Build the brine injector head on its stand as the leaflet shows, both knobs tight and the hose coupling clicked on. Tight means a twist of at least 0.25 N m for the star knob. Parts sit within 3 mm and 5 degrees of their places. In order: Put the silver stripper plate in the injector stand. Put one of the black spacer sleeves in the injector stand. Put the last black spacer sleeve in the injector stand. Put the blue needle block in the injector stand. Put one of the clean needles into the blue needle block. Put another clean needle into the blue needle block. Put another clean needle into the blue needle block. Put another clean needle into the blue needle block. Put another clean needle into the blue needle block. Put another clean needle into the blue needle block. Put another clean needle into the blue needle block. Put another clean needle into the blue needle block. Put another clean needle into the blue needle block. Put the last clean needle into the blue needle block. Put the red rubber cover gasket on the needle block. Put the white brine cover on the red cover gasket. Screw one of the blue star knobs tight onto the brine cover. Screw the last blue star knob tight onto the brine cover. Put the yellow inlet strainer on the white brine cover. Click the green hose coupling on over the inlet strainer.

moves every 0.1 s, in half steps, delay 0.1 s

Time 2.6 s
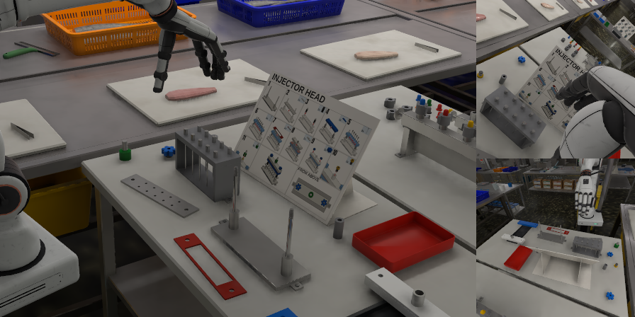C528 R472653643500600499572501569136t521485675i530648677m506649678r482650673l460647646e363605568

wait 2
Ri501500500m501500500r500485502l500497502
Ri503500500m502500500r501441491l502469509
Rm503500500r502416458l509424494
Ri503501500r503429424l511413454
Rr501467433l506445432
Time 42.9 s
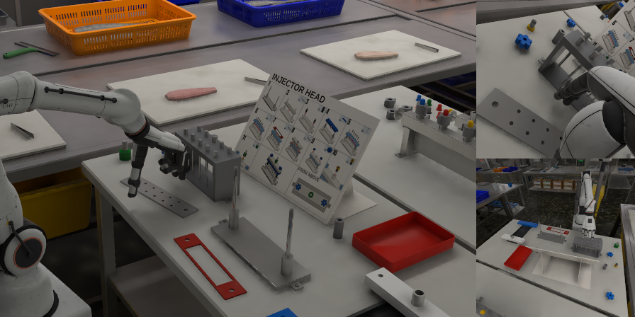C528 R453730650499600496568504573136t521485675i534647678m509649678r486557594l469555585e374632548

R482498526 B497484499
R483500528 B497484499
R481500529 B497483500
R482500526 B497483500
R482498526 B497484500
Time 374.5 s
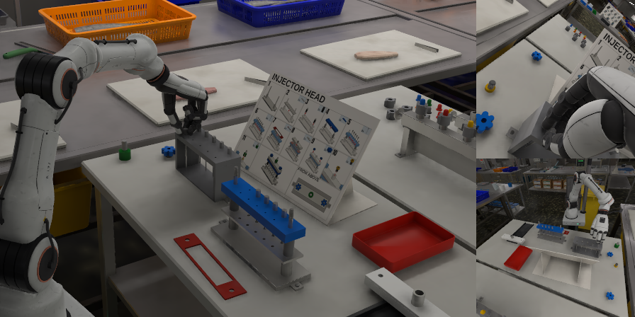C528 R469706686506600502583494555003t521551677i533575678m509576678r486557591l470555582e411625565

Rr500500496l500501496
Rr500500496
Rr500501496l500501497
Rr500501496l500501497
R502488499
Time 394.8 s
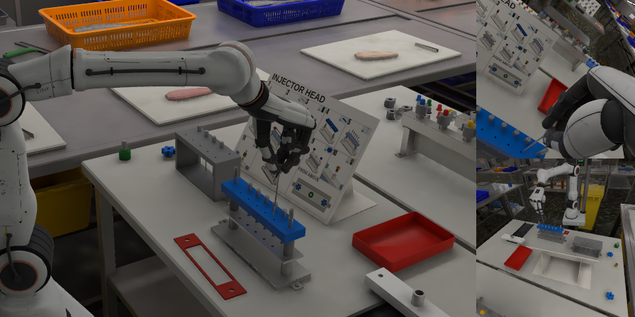C528 R527671571505600503583494555000t521555676i534576678m509575677r485559581l470558574e398617529

hold
R498500501
hold
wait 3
R497500497501500497500
R496502495502500495500
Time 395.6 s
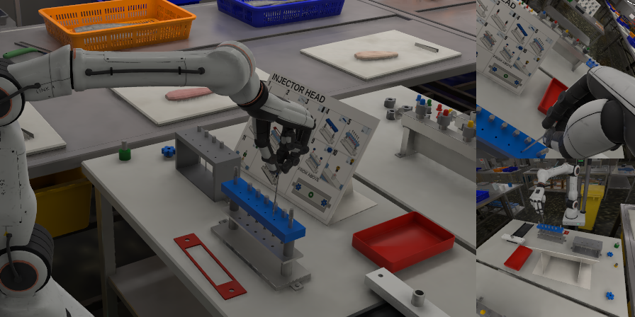C528 R527672572505600503583494555000t521555676i534576678m509575677r485559581l470558574e398617529

R493504494504502494500
R493506494504502494500
R492504497504500494500
R492504497502500495500
hold
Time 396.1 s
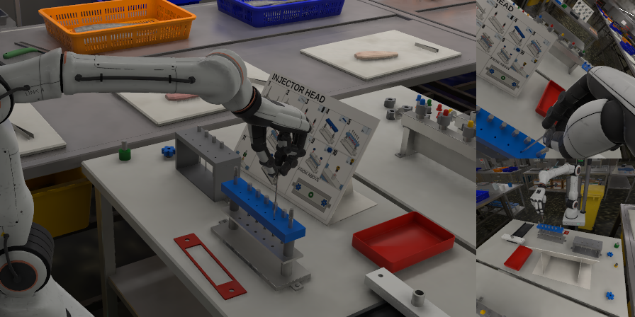C528 R526673571511599506583488554000t521555676i534576678m509575677r485559581l470558574e393618528

R499500498501500497500
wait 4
R498500501
hold
hold
hold
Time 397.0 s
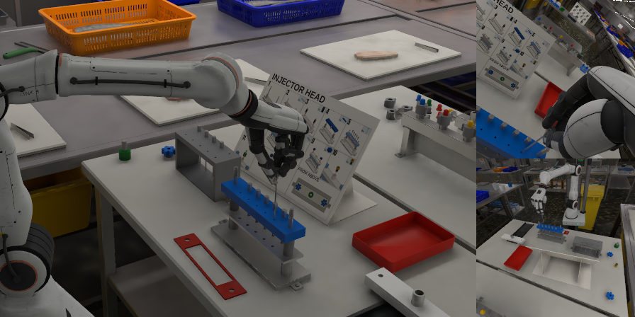C528 R526673570512599507583486554000t521555676i534576678m509575677r485559581l470558574e391618528

hold
R500502500
R500506500
R499508498
R499504498
hold
R500500500
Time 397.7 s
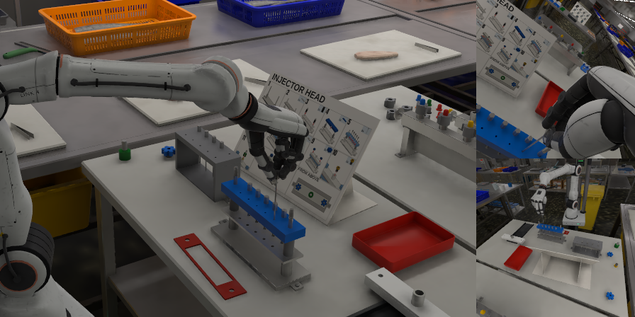C528 R526675570512599507583486554000t521555676i534576678m509575677r485559581l470558574e391618528

hold
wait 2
R499508498
R497518499
R498532501
R498542501
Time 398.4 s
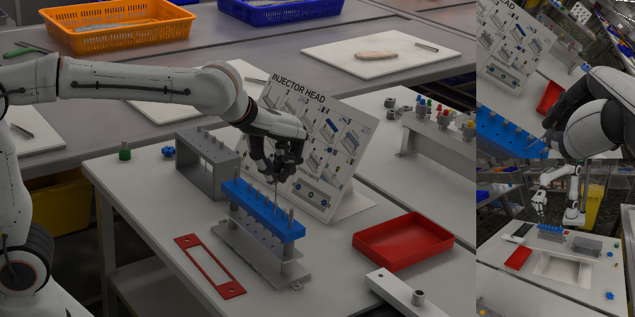C528 R526678570512599507583486554000t521555676i534576678m509575677r485559581l470558574e391618528

R500548500
R500546500
R498536501
R498522501
R498510501
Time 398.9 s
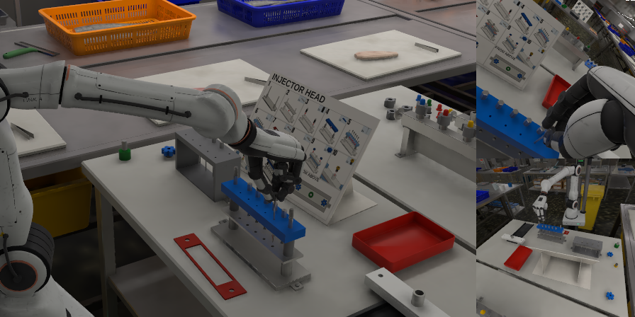C528 R526689571512599507583486554000t521555676i534576678m509575677r485559581l470558574e392618528

hold
hold
hold
R499504498
R499510498
R500518500
